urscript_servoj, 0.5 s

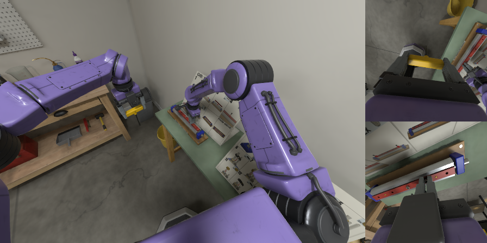R joints 121 5 4 78 5 -52 103, 586 -257 88, 0 1 -100, -100 -7 0, 8. L joints 116 9 65 63 89 103 36, 583 39 286, 0 1 -100, 36 -93 -1, 83. Torso joints 837. Base. Camera 123 -27 689, 61 -22 -76, -35 -94 0
servoj([2.1178, 0.0934, 0.0706, 1.3543, 0.0889, -0.8989, 1.7965]) # right
rq_move(232) # right
servoj([2.0251, 0.1611, 1.1383, 1.1079, 1.5621, 1.7949, 0.6320]) # left
rq_move(30) # left
set_torso([0.837])
set_base([0.000, 0.000, 0.0000])

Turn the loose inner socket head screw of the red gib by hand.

servoj([2.1107, -0.0602, -0.1021, 1.3512, 0.4139, -0.8982, 2.6545]) # right
rq_move(255) # right
servoj([2.0229, 0.1615, 1.1384, 1.1087, 1.5618, 1.7922, 0.6337]) # left
rq_move(56) # left
set_torso([0.838])
set_base([0.000, 0.000, 0.0001])
